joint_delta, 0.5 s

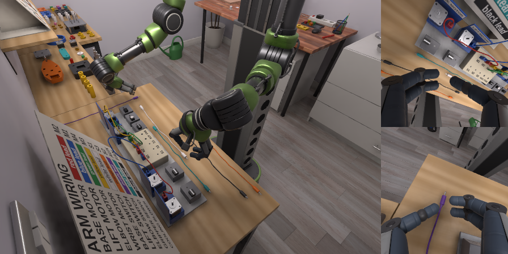R joints 3 16 55 -37 -90 -126, 411 -309 852, -66 -1 -76, -34 90 28, 17, tips 0 -18 129, 12 17 131, -12 17 131. L joints 22 -4 104 50 -92 103, 463 257 979, 7 -16 -98, 48 -86 18, 17, tips 0 18 130, 12 -17 130, -12 -16 130. Torso joints 795. Base. Camera 722 606 1502, -43 -57 -70, -81 59 2

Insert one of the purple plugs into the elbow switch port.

R503501471501520520501t500500500i500500500m500500500 L500500500500500500501t500500500i500500500m500500499 B500500500
